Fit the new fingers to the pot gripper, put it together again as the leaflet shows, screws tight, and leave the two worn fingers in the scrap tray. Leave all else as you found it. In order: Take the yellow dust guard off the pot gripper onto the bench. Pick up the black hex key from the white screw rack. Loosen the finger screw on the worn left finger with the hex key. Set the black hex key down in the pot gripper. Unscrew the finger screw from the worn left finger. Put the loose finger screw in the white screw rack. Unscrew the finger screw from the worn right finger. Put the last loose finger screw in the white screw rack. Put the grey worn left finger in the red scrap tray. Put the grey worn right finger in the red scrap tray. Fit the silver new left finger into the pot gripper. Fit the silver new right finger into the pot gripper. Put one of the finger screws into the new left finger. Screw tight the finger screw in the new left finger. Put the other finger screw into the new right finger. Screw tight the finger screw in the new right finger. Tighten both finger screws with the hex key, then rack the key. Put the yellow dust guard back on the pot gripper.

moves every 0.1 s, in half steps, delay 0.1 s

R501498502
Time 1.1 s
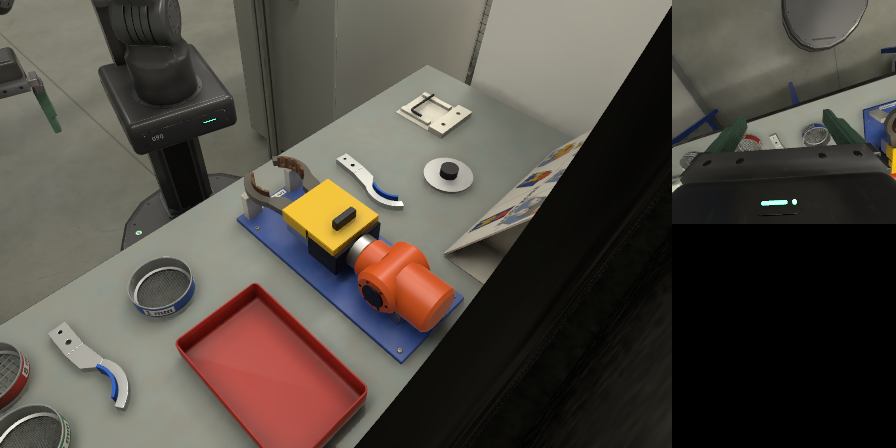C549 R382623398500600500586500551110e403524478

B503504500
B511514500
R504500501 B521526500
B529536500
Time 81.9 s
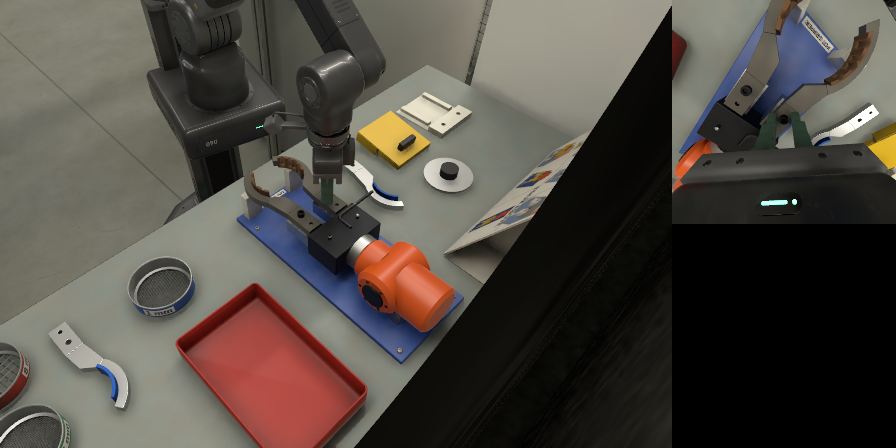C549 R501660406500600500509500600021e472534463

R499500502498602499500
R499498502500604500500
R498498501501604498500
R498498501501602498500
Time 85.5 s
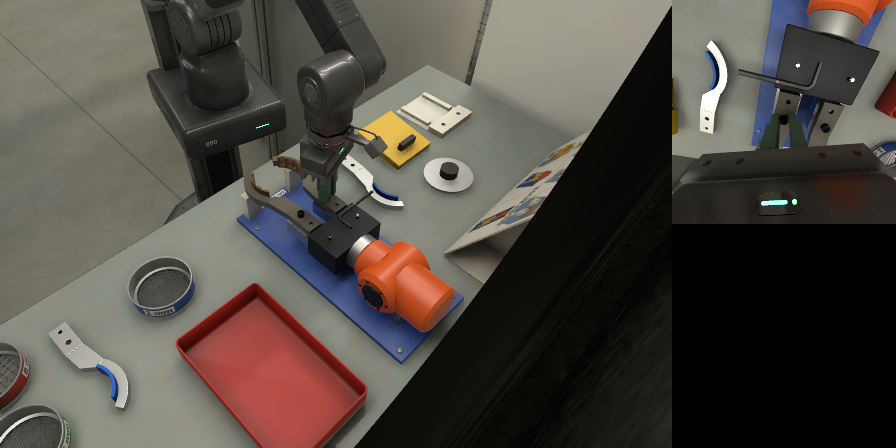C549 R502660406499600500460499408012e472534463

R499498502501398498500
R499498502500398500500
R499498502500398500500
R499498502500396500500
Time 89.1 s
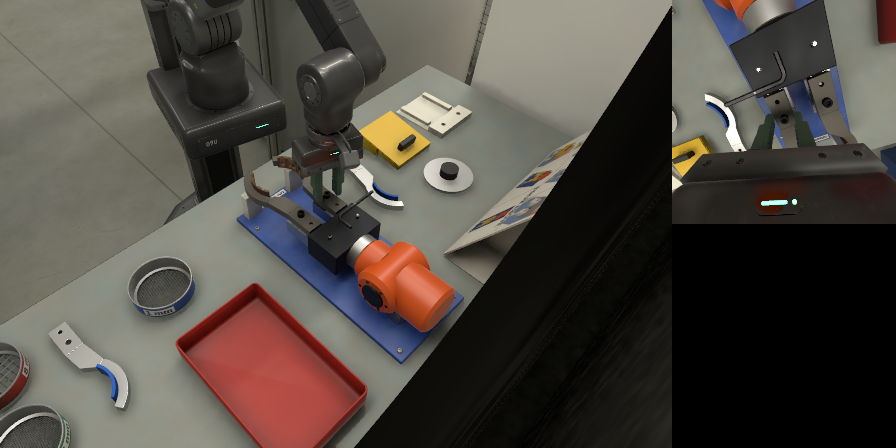C549 R502659406499600499411499454027e472534463

hold
hold
R499498502
R499498502500500500497
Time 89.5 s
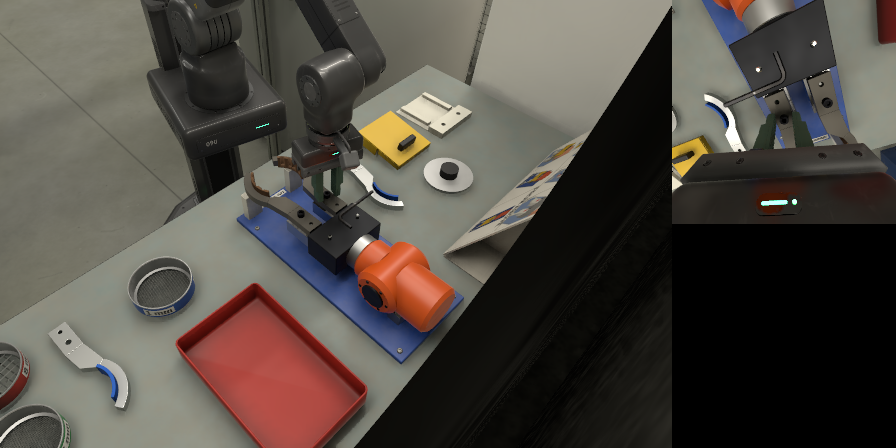C549 R502660406499600500411499454023e472534463

hold
hold
hold
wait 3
R498498501500522500500
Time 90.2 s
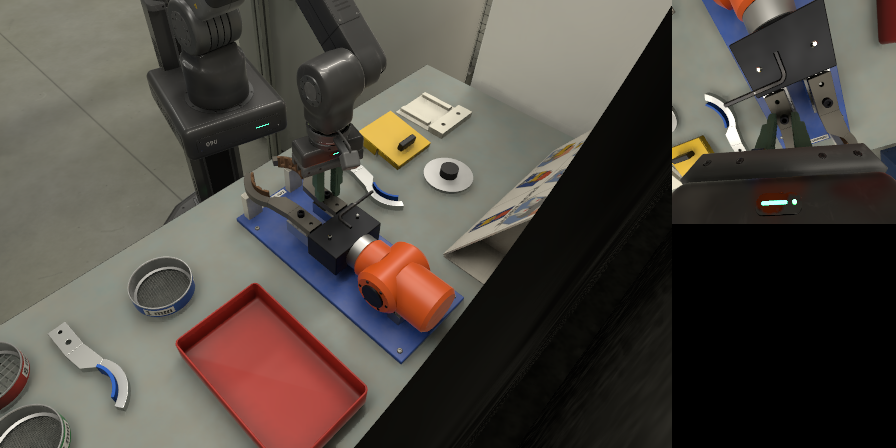C549 R502660406499600500411499454020e472534463

R498498501500546500500
R499498502501572498500
R499498502501592498500
R498498501500602500500
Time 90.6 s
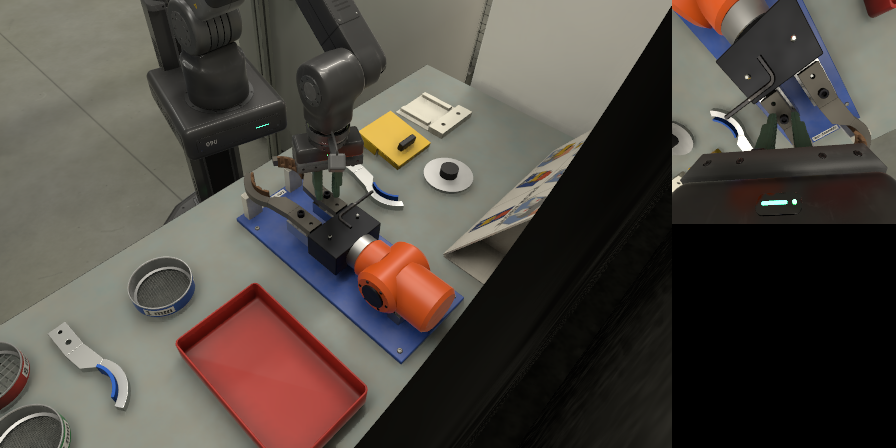C549 R502660406500600500401500484020e472534463

R498500501500602500500
R499500502500602500500
R499498502500604500500
R499498502500604500500
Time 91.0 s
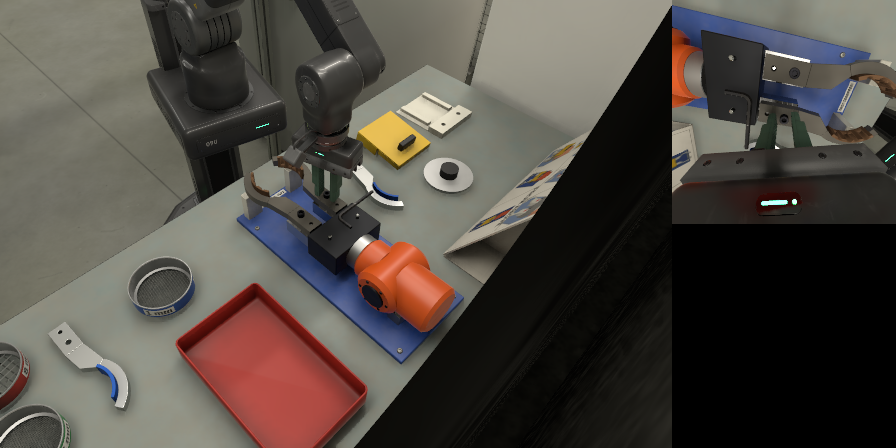C549 R501660406500600500417500556020e472534463

R498498501500602500500
R498500501500602500500
R498500501500602500500
R499500502500604500500
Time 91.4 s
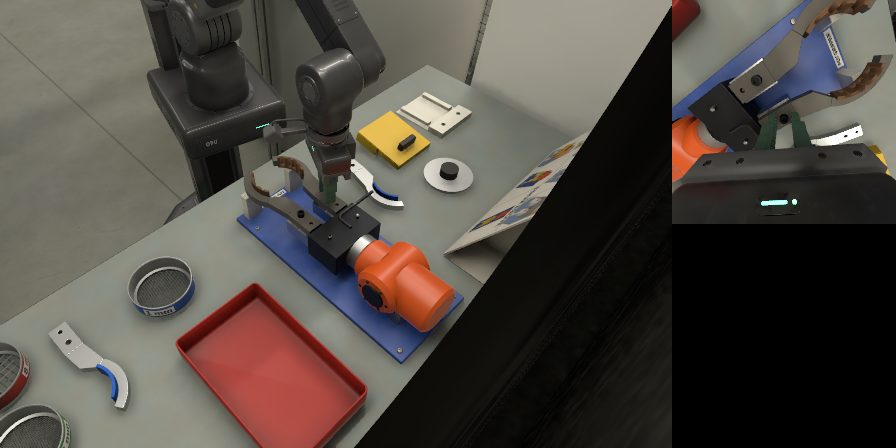C549 R501660406500600500480500598020e472534463

R499498502500604500500
R499498502500602500500
R498498501500602500500
R498498501500604500500
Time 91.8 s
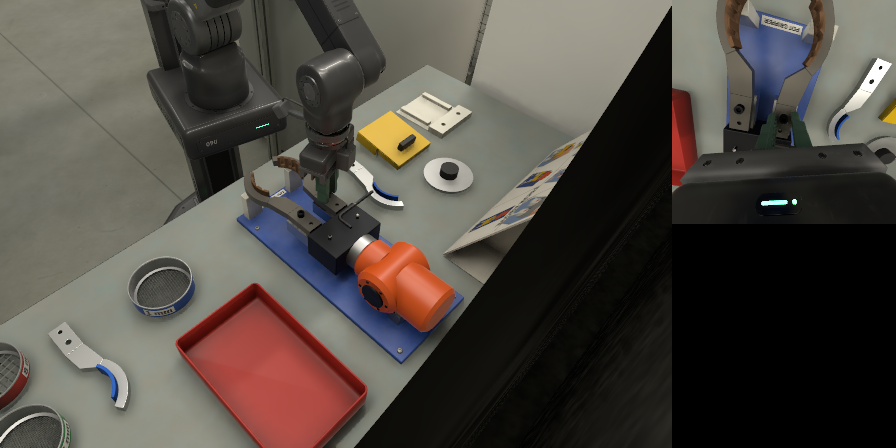C549 R501660406500600500553500585020e472534463

R499498502500604500500
R499498502500602500500
R499500502500602500500
R498500501498602499500
